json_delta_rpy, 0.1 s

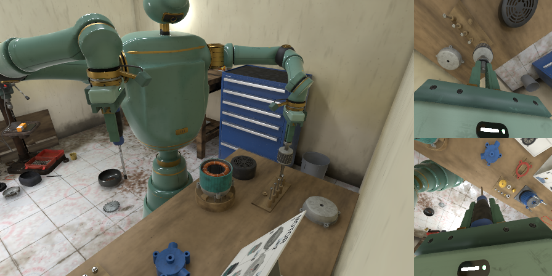R 425 -332 413, 0 0 -100, 87 -49 0, 29. L 476 291 240, 0 0 -100, -79 62 1, 12. Base. Camera 971 -456 676, -72 52 -47, 58 82 1

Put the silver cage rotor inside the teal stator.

{"right": {"grip": 0.17}, "left": {"position": {"x": -0.1, "y": -1.3, "z": 17.0}, "grip": 0.00}}
